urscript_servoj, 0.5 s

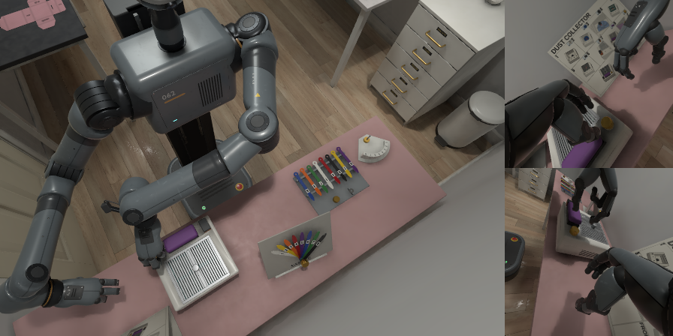R joints -10 41 33 105 80 -99 -63, 390 -496 115, 1 1 -100, 56 83 1, 52, tips 17 12 124, 27 81 125, 6 81 125, -13 40 66. L joints 97 -6 -81 71 -127 73 -97, 388 -314 165, 3 -1 -100, -93 37 -3, 38, tips 17 -19 123, 26 -74 125, 6 -74 125, -13 -40 67. Torso joints 687. Base. Camera 612 -144 1043, -31 23 -92, 54 84 3
servoj([-0.1790, 0.7219, 0.5820, 1.8352, 1.4033, -1.7280, -1.0924]) # right
rq_move(117) # right
set_thumb([0.017, 0.012, 0.124]) # right
set_index([0.027, 0.081, 0.125]) # right
set_middle([0.006, 0.081, 0.125]) # right
set_ring([-0.013, 0.040, 0.066]) # right
servoj([1.6943, -0.1092, -1.4050, 1.2444, -2.2112, 1.2785, -1.6926]) # left
rq_move(155) # left
set_thumb([0.017, -0.019, 0.123]) # left
set_index([0.026, -0.074, 0.125]) # left
set_middle([0.006, -0.074, 0.125]) # left
set_ring([-0.013, -0.040, 0.067]) # left
set_torso([0.687])
set_base([0.000, 0.000, 0.0000])

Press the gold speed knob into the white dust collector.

servoj([-0.1793, 0.7219, 0.5824, 1.8349, 1.4034, -1.7277, -1.0933]) # right
set_index([0.026, 0.081, 0.125]) # right
servoj([1.7232, 0.2179, -1.3877, 1.6240, -2.1095, 1.3341, -1.6601]) # left
rq_move(154) # left
set_middle([0.006, -0.074, 0.124]) # left
set_base([0.000, 0.000, 0.0002])
